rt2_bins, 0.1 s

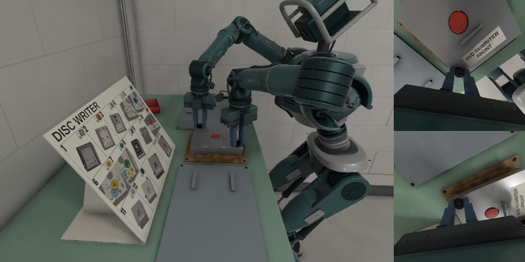R 451 75 54, 0 0 -100, -98 20 0, 21. L 318 203 56, 0 0 -100, -83 -56 0, 21. Base. Camera 385 914 448, 8 -89 -45, -100 -9 -1

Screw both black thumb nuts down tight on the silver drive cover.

0 128 128 128 128 128 144 229 128 128 128 128 128 144 229 128 128 128
